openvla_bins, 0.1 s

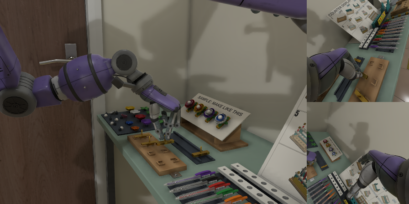R 192 -156 441, -1 96 27, 65 -20 73, 96, tips 15 -12 123, 21 106 124, 4 106 125, -13 107 122. L 33 90 724, 4 96 26, -98 -1 20, 0, tips 15 -37 125, 17 -52 126, 6 -44 71, -10 -41 63. Base. Camera 339, 1 -96 -27

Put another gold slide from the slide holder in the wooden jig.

128 128 128 128 128 128 255 128 128 128 128 128 128 128 128 128 128 128 128 124 131 127 128 128 128 0 128 128 128 128 128 128 128 128 128 128 128 128 128 128 128
